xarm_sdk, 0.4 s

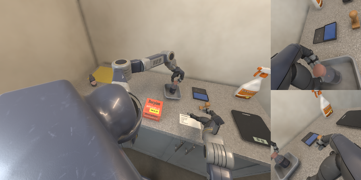R 507 202 151, 20 88 -43, 97 -23 -1, 80, tips 15 -1 124, 24 94 125, 7 94 126, -10 40 66, -21 39 60. L 607 471 131, 0 0 -100, -97 25 0, 24, tips 15 -25 124, 23 -66 125, 5 -63 124, -10 -43 56, -22 -42 51. Camera 71 77 609, 32 65 -69, 90 -45 0
right.set_servo_cartesian([507.2, 201.6, 150.6, -179.0, -64.6, 75.9])
right.set_gripper_position(705)
right.move_thumb(14.9, -0.6, 124.1)
right.move_index(23.6, 94.4, 125.4)
right.move_middle(6.7, 93.7, 125.7)
right.move_ring(-10.2, 40.0, 66.0)
right.move_little(-21.2, 38.8, 59.7)
left.set_servo_cartesian([607.5, 471.1, 130.9, 179.8, 0.1, -104.2])
left.set_gripper_position(213)
left.move_thumb(14.8, -25.3, 124.1)
left.move_index(23.0, -65.7, 125.3)
left.move_middle(5.4, -63.0, 124.4)
left.move_ring(-10.1, -43.2, 55.6)
left.move_little(-21.8, -41.6, 50.6)

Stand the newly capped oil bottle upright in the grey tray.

right.set_servo_cartesian([507.0, 201.6, 150.6, -179.0, -64.6, 76.0])
right.set_gripper_position(707)
right.move_thumb(14.7, -0.6, 124.0)
right.move_index(23.6, 94.5, 125.4)
right.move_middle(6.7, 93.8, 125.7)
right.move_ring(-10.3, 40.4, 65.9)
right.move_little(-21.5, 38.7, 59.9)
left.set_servo_cartesian([607.5, 471.6, 129.5, 179.8, 0.2, -104.2])
left.set_gripper_position(79)
left.move_thumb(18.6, -52.5, 114.9)
left.move_index(20.9, -48.6, 119.4)
left.move_middle(6.0, -53.0, 119.9)
left.move_ring(-10.2, -43.5, 55.4)
left.move_little(-21.4, -41.6, 50.6)
